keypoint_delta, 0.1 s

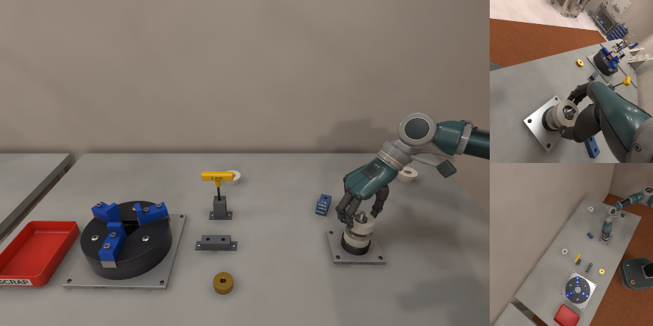R 254 489 510, 0 100 0, -95 0 -32, 52, tips 15 12 124, 24 80 125, 6 78 125, -10 42 56, -22 41 51. Base. Camera 590, -1 55 84, 100 2 0

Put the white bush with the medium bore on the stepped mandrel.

R500505500486500495514499505t501515498i499493499m500492498r500500500l500500500 B500500500
